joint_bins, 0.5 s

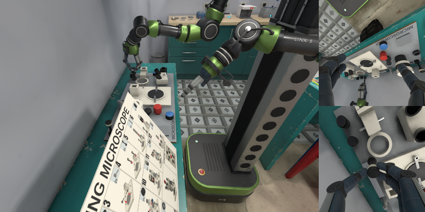R joints -15 14 88 -22 -67 -145, 605 -125 909, 2 0 -100, -95 30 -2, 16, tips 0 -16 144, 12 18 146, -12 16 146. L joints -25 -48 141 -37 -60 -84, 294 167 962, 39 -32 -87, 63 78 0, 109, tips 0 64 145, 12 -62 147, -12 -62 147. Torso joints 714. Base. Camera 394 696 1279, 6 -78 -62, -100 -6 -2

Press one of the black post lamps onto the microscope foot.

107 115 146 122 117 139 1 128 130 128 128 127 127 128 127 127 128 128 128 128 128 128 221 128 128 128 128 128 128 128 128 128 128 128 128 128
